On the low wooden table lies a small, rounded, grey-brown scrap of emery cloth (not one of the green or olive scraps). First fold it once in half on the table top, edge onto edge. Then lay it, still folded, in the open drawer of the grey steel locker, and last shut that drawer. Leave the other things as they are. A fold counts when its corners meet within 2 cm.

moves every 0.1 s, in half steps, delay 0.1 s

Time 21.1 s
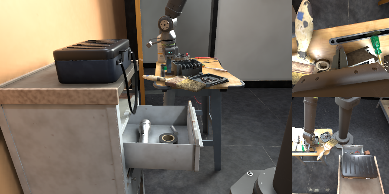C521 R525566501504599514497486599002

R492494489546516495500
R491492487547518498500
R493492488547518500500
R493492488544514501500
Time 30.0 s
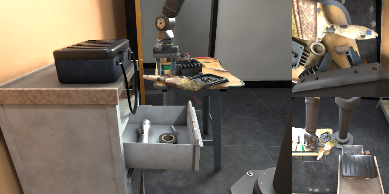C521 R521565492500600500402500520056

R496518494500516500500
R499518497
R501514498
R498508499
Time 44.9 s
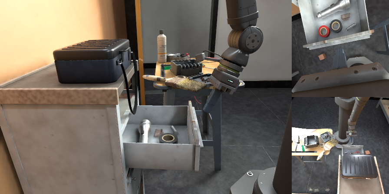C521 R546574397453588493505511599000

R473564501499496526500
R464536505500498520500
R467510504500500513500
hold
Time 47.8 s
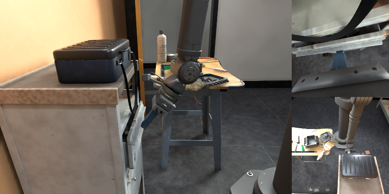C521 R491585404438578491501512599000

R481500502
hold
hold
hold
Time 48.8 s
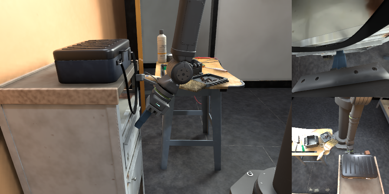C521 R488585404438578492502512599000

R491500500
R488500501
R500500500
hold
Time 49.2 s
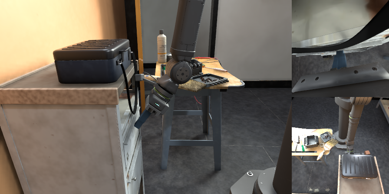C521 R488585404438578491501512599000

hold
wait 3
R512500497500500500540
R529498496500500500540
R547492494500500500540
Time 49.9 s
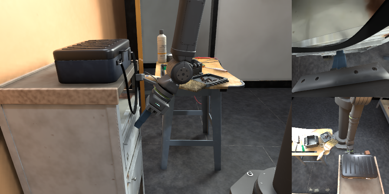C521 R488585404438578491502512599000

R556484493500500500540
R561474493500500500540
R556470493500500500540
R545476494500500500528
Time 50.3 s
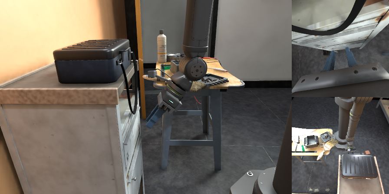C521 R501581403438578492502512599053

R529484496
R514492498
R504496500
hold
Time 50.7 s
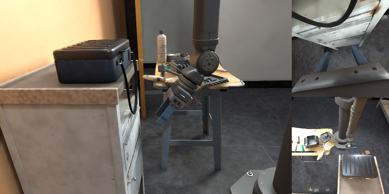C521 R506578402438578492502512599070

hold
hold
hold
hold
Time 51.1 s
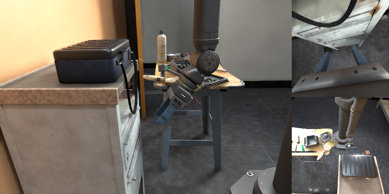C521 R506577402438578492502512599070

hold
hold
hold
hold
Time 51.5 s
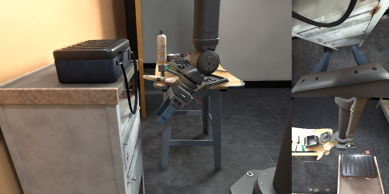C521 R506577402438578492502512599070

done
